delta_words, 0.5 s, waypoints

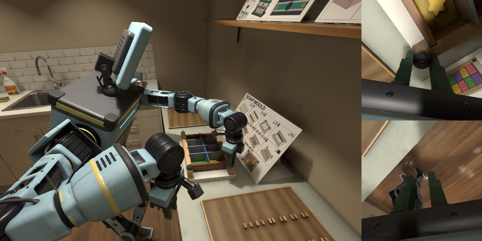R -50 474 328, 0 100 0, -38 0 -92, 22. L 201 586 634, 0 100 -1, 63 0 77, 27. Base. Camera 674, -2 49 87, 100 4 0

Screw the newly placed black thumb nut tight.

R left 1 L left 1 up 4 ccw 43 tipleft 1 open 13 B500500500
